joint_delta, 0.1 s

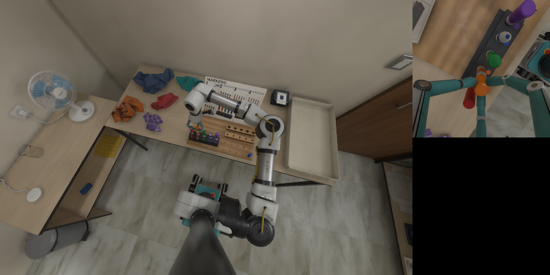R joints 107 0 -94 79 -78 88 76, 468 187 166, 0 0 -100, -100 -3 0, 16, tips 0 -14 198, 12 7 198, -13 7 199. Torso joints 280. Base. Camera 115 14 999, 34 11 -93, 29 -96 0

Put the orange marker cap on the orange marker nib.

R488501491504490488501485t500513496i481492493m522487490 B500500500
